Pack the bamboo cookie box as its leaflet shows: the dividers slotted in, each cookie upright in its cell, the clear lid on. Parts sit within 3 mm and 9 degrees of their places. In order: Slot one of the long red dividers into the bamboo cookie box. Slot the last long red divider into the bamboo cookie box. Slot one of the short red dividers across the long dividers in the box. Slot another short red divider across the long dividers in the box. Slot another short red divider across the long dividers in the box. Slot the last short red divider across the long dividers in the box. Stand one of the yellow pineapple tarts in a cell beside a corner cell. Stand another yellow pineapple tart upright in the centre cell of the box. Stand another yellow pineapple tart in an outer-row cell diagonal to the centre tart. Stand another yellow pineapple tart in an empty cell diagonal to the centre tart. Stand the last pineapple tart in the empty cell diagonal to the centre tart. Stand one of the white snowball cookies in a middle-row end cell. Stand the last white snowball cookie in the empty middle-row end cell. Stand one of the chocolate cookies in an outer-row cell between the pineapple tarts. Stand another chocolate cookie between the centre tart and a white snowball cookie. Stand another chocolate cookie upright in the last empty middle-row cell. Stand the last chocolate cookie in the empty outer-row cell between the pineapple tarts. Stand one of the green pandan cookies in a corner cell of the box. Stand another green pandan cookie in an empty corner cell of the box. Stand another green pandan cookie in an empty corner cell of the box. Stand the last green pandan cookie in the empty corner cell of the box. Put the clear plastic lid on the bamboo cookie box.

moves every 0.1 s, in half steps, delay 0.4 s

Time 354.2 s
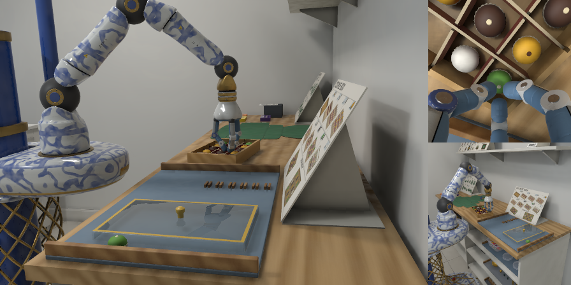C511 R513561547501600498596498473009t500487647i511507646m489506646e444453537

hold
R497496492t500496500i503502500m497502500
R493490483
R489480471
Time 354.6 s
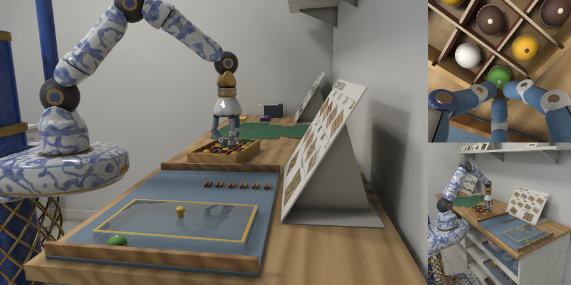C511 R513559547501600498596498473009t500487647i511507646m489506646e444452537

R485476460
R480472444500498500500
R474474433500496500500
R469480421500492500500
R467490411499490501500
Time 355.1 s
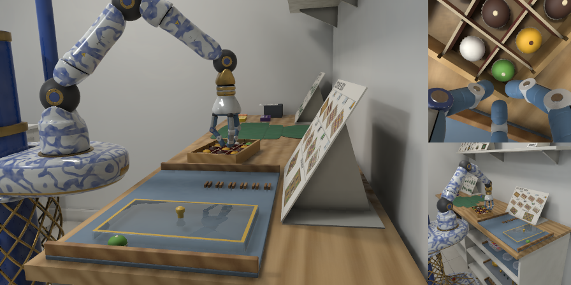C511 R511556542501600498596498473016t500484647i514508646m486508646e441449534

R468496407499490501500
R468500407499488501500
R467500408500488500500
R466500410500488500500
